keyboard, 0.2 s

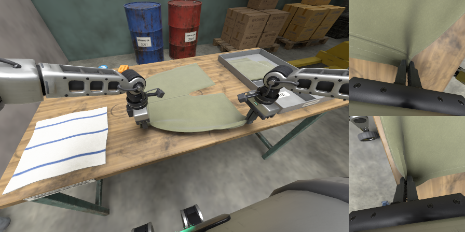R 319 434 356, 0 100 0, -30 0 96, 4. L -124 436 335, 0 100 0, 29 0 -96, 6. Base. Head -17 49. Camera 471, 0 75 66, 100 0 0

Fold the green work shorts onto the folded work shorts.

R> d5 r8 s13 x3 L> d4 r5 s13
